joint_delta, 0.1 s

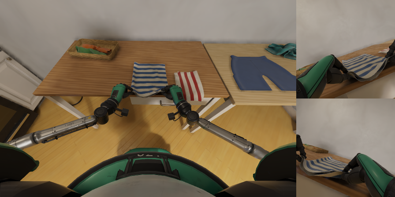R joints 7 50 -47 116 111 28 -52, 464 -87 857, 61 49 -62, 72 -1 69, 0, tips 14 38 126, 16 52 126, 7 45 63, -10 43 56, -22 42 51. L joints 23 58 -63 121 -47 -39 118, 462 98 858, 55 -43 -72, -80 0 -60, 0, tips 14 -40 126, 16 -54 126, 6 -45 63, -10 -43 56, -22 -42 51. Torso joints 277. Base. Head 0 52. Camera 113 0 1317, 54 0 -84, 0 -100 0

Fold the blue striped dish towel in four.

R504532531508494421605500t503523492i504479492m500500500r500500500l501499500 L526520501534585493451500t502477491i504522491m500501501l500500500 B500500500 E500500
